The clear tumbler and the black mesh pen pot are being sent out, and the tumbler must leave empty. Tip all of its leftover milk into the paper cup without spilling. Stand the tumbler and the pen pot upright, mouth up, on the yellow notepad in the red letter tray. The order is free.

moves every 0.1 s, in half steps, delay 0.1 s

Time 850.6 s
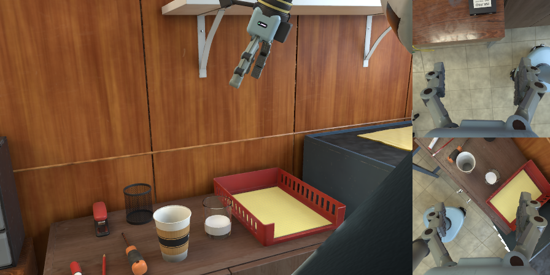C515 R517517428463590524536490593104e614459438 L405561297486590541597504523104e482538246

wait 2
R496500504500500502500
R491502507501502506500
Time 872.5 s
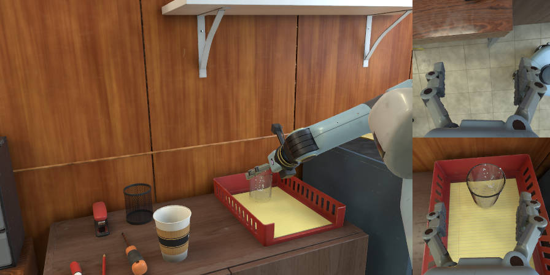C515 R541593491475560576595500531104e624521431 L405588297486590541597504523104e481565245

R409488468500486502500
R394494472500484500500
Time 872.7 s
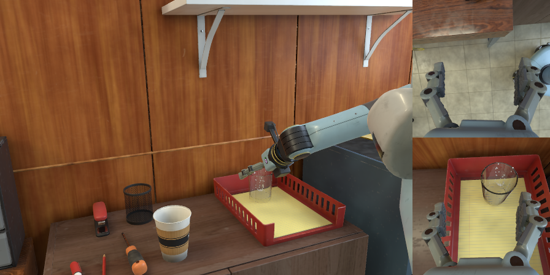C515 R534591487472561574594500535104e623529428 L405588297486590541597504523104e481565245

R386498474500482500500
R386498474502482502500
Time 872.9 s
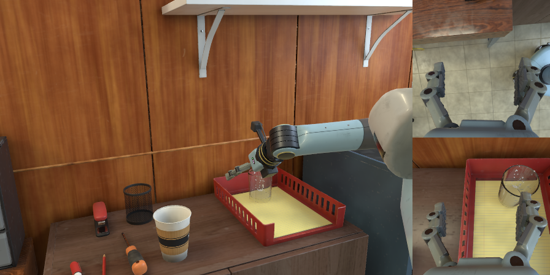C515 R523590484469562572592500540104e617546421 L405588297486590541597504523104e481565245

R388498472502482502500
R388498472502482502500
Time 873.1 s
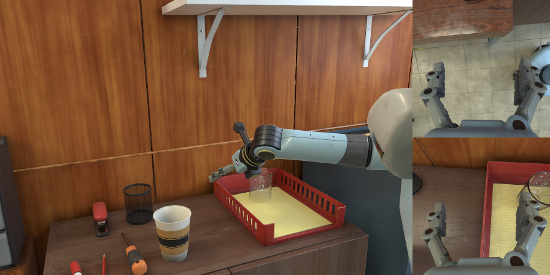C515 R514590482465562570589499545104e607557415 L405588297486590541597504523104e481565245

R388498472502482502500
R388498472500484502500
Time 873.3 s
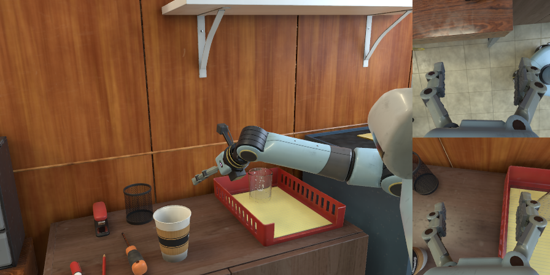C515 R499590478459561568585500552104e596565410 L405588297486590541597504523104e481565245

R390498472500484502500
R390498472502482502500
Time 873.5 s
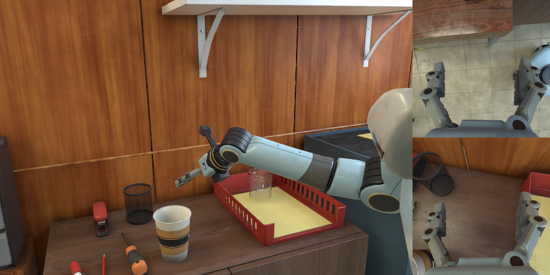C515 R486590475455561565582500557104e584569405 L405588297486590541597504523104e481565245

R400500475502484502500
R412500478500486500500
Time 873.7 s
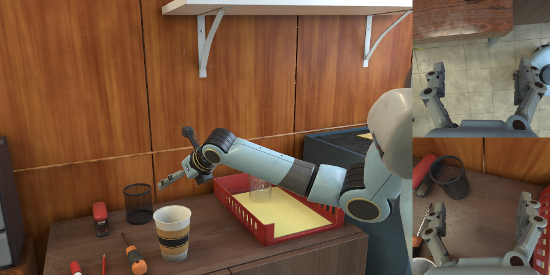C515 R477590473452561563579500561104e573571401 L405588297486590541597504523104e481565245

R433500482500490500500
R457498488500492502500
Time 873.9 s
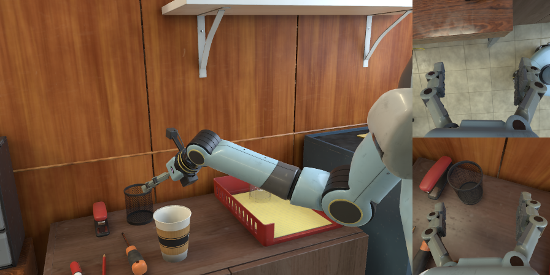C515 R464590470448561560575500566104e564570399 L405588297486590541597504523104e481565245

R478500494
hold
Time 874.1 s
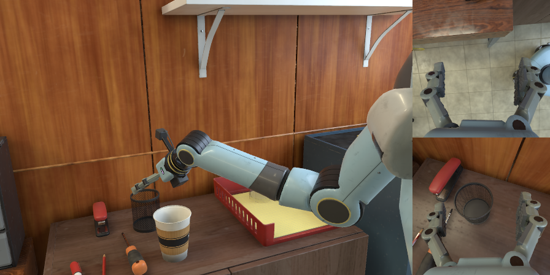C515 R460590468446561559573499568104e559570397 L405588297486590541597504523104e481565245

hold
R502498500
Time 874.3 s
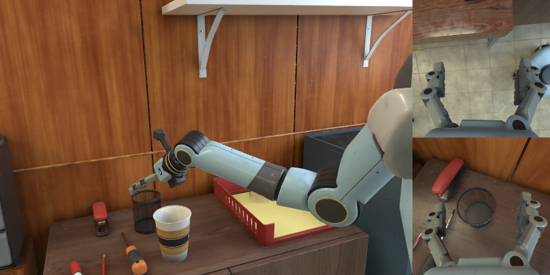C515 R458590468445561558572500569104e559569397 L405588297486590541597504523104e481565245

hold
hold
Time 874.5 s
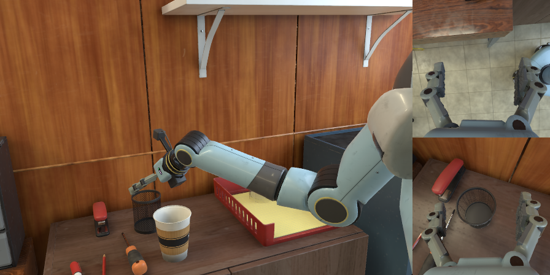C515 R458590468445560558572500569104e559569397 L405588297486590541597504523104e481565245

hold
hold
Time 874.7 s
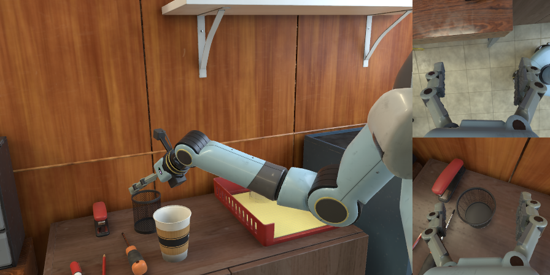C515 R458590468445560558572500569104e559569397 L405588297486590541597504523104e481565245

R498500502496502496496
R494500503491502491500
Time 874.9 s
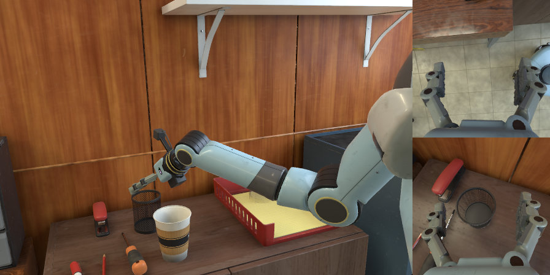C515 R458590468445560558572500569104e559569397 L405588297486590541597504523104e481565245

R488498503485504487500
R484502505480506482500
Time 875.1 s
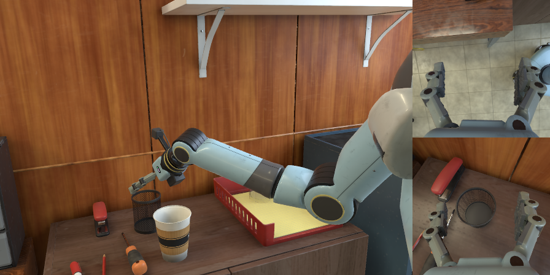C515 R458590468447563557573500568100e556568398 L405588297486590541597504523104e481565245

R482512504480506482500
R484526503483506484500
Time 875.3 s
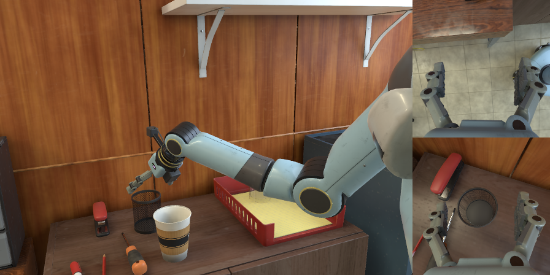C515 R456591469453571552575500567100e551564400 L405588297486590541597504523104e481565245

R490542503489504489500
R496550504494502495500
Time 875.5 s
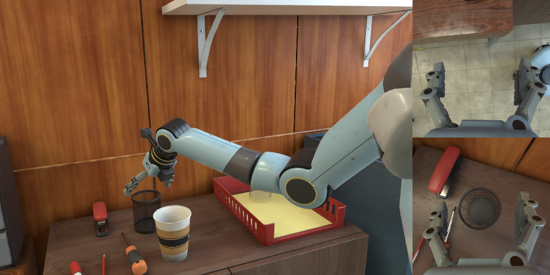C515 R454592469457576549576500565100e545561400 L405588297486590541597504523104e481565245

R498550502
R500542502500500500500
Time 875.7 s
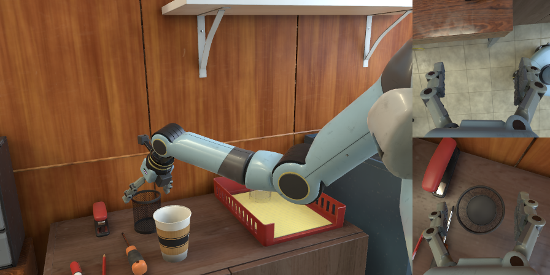C515 R453599470461579547577500564100e543559401 L405588297486590541597504523104e481565245

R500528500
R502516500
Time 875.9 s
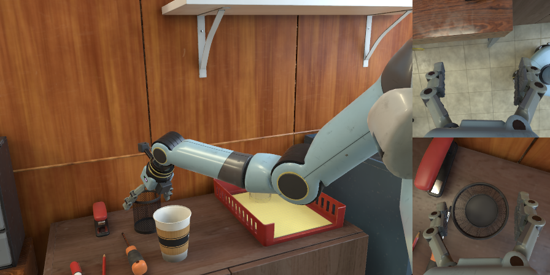C515 R453604470461579547577500564100e542559400 L405588297486590541597504523104e481565245

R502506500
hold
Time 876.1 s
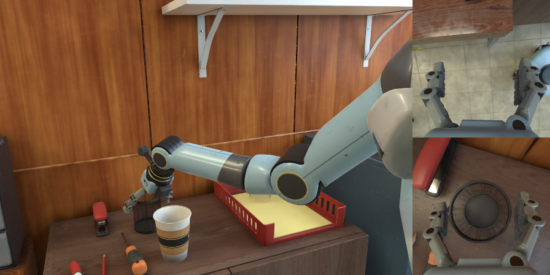C515 R453606470461579547577500564100e542559400 L405588297486590541597504523104e481565245

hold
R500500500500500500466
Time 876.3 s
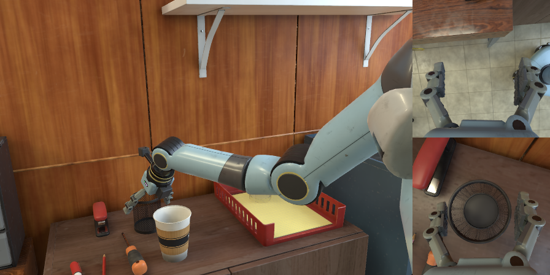C515 R453606470461579547577500564100e542559400 L405588297486590541597504523104e481565245

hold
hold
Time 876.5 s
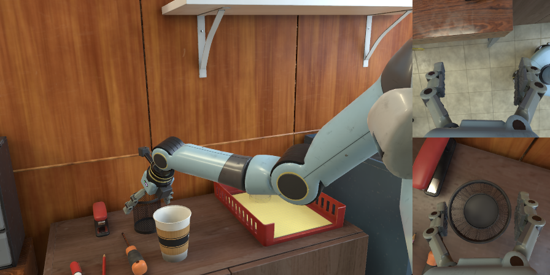C515 R453606470461579547577500564100e542559400 L405588297486590541597504523104e481565245

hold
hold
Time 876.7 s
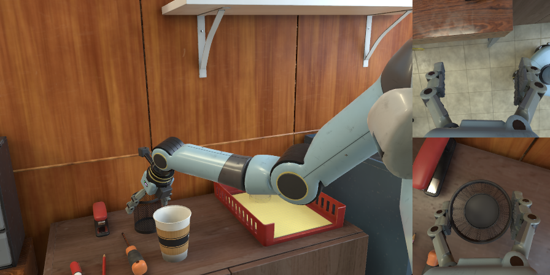C515 R453606470461579547577500564088e542559400 L405588297486590541597504523104e481565245

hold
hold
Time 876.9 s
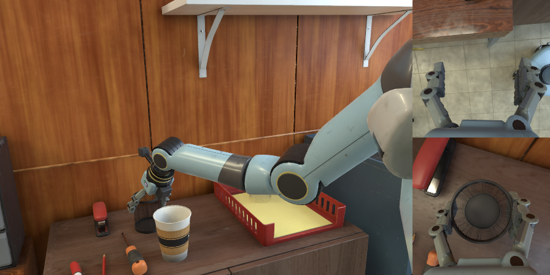C515 R453606470461579547577500564079e542559400 L405588297486590541597504523104e481565245

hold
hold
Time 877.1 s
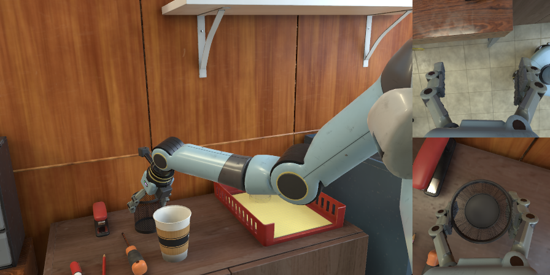C515 R453606470461579547577500564079e542559400 L405588297486590541597504523104e481565245

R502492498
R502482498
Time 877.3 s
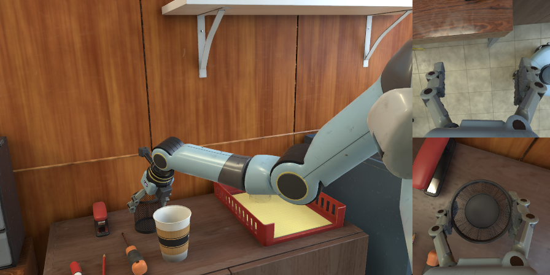C515 R453606470461579547577500564079e542559400 L405588297486590541597504523104e481565245

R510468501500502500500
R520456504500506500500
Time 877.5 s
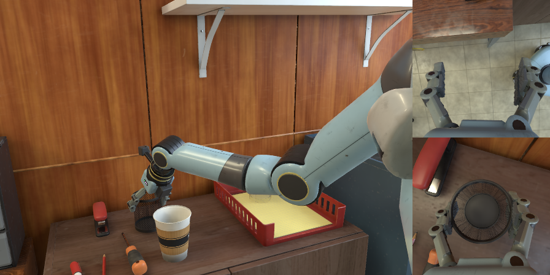C515 R453605470461579547577500564079e542559400 L405588297486590541597504523104e481565245

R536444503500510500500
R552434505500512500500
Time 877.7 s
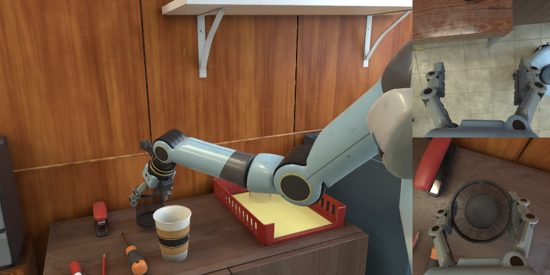C515 R455600470462579547578500563079e544560401 L405588297487590541597504523104e481565245

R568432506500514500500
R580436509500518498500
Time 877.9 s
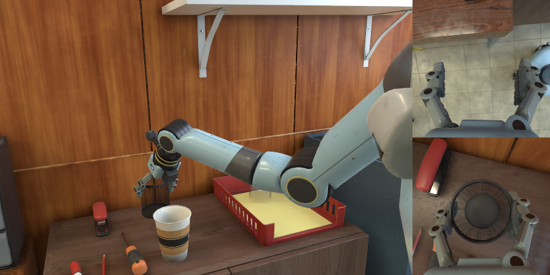C515 R459595471463579549580500560079e548562402 L405588297487590541597504523104e481565245

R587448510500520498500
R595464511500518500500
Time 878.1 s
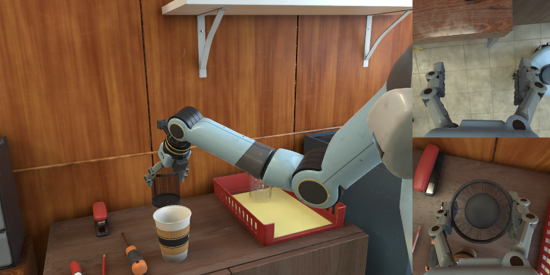C515 R469586472467579552584500554079e554563404 L405588297487590541597504523104e481565245

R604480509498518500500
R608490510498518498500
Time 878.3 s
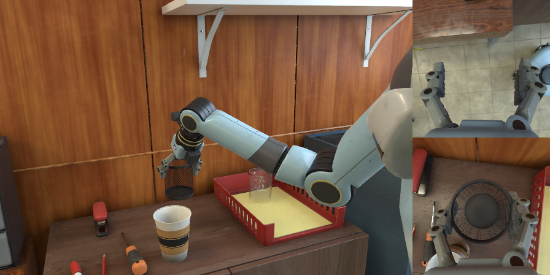C515 R479582473471579554588500548079e562564407 L405588297487590541597504523104e481565245

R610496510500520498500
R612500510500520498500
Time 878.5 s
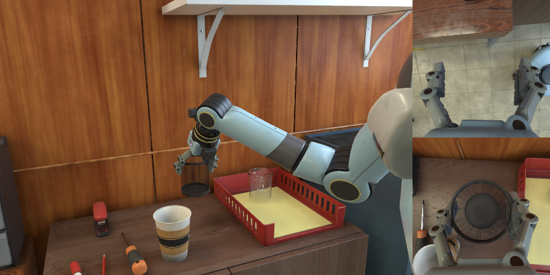C515 R491581474474579555591500542079e573564411 L405588297487590541597504523104e481565245

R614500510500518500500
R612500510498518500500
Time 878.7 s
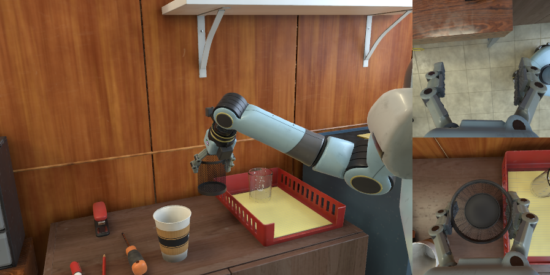C515 R499581474478579557593500536079e585561416 L405588297487590541597504523104e481565245

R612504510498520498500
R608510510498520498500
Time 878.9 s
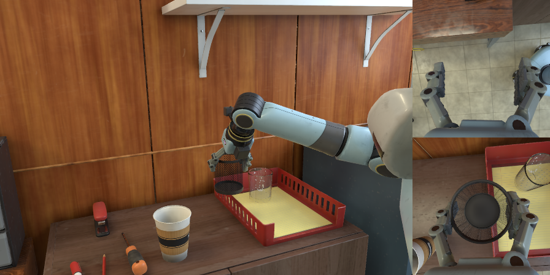C515 R514581476482579559596501529079e599554421 L405588297487590541597504523104e481565245

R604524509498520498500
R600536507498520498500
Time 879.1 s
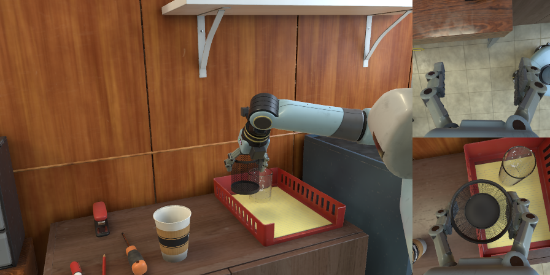C515 R523582477486579560597500523079e612542427 L405588297487590541597504523104e481565245

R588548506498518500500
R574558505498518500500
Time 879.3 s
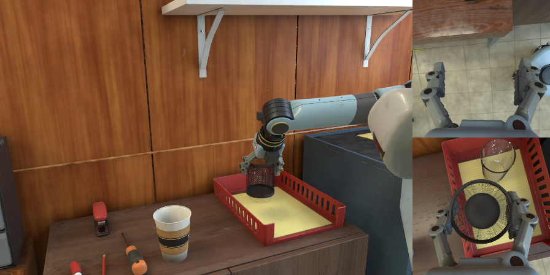C515 R537587478491579561599500514079e619527431 L405588297487590541597504523104e481565245

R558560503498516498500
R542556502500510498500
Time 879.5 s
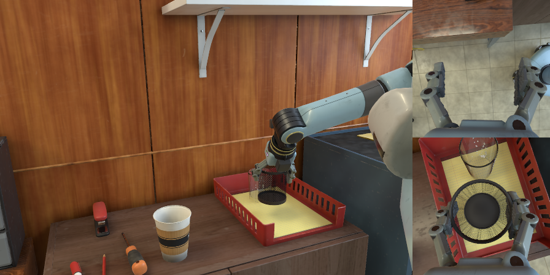C515 R545593478495579561600500508079e621518433 L405588297486590541597504523104e481565245

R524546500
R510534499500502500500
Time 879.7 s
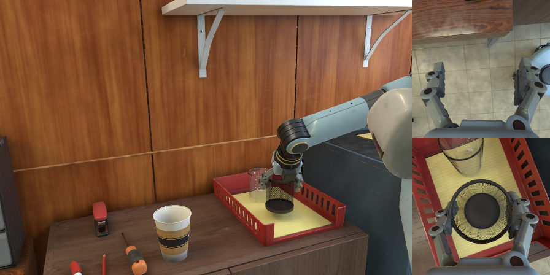C515 R549599479498579561600500504079e623524430 L405588297486590541597504523104e481565245

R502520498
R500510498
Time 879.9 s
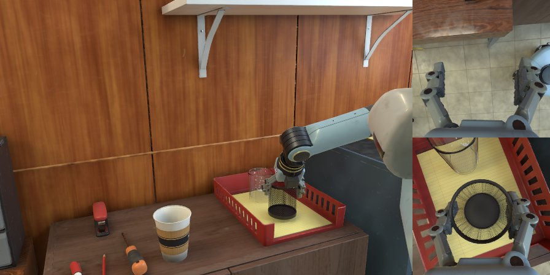C515 R551603479498579561600500503079e624530427 L405588297486590541597504523104e481565245

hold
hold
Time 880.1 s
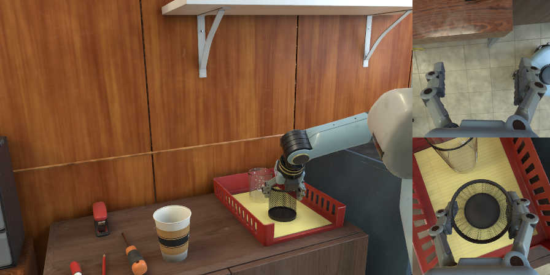C515 R551605479499579561600500503079e624532426 L405588297486590541597504523104e481565245

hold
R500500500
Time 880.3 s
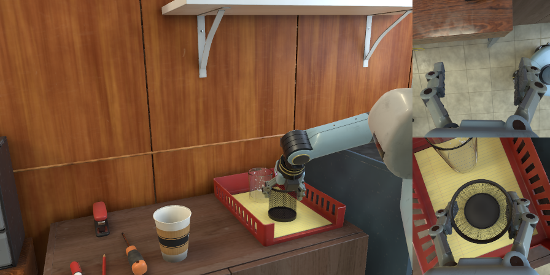C515 R551605479499579561600500503079e624532426 L405588297486590541597504523104e481565245

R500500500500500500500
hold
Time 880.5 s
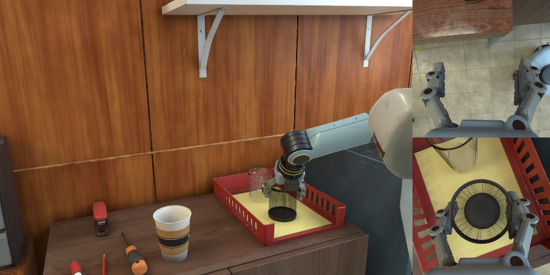C515 R551605479499579561600500503079e624532426 L405588297486590541597504523104e481565245

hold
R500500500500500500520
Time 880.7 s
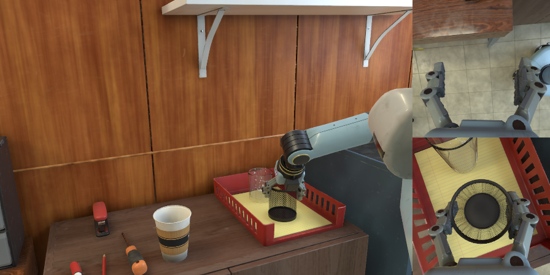C515 R551605479499579561600500503079e624532426 L405588297486590541597504523104e481565245

hold
hold
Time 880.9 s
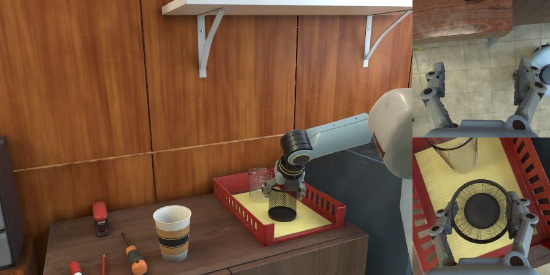C515 R551605479499579561600500503080e624532426 L405588297486590541597504523104e481565245

hold
hold
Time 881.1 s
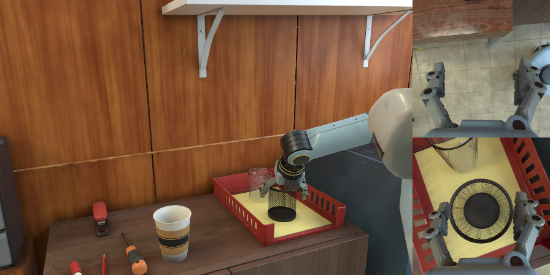C515 R551605479499579561600500503097e624532426 L405588297486590541597504523104e481565245

R501494494
R501488484
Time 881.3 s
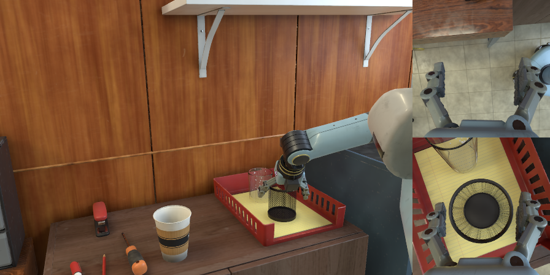C515 R551605479499579561600500503104e624532426 L405588297486590541597504523104e481565245

R501476466
R498464450
